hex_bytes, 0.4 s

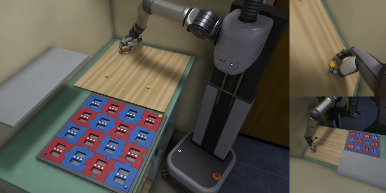R -119 801 1279, 0 100 0, -100 0 5, 24, tips 13 22 104, 20 59 105, 5 58 105, -8 34 55. Base. Camera 1655, 0 69 73, 100 0 0

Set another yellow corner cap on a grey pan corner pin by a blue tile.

7FC7FD81E800800800ABC8017F780080180280680080A809800800800800800800
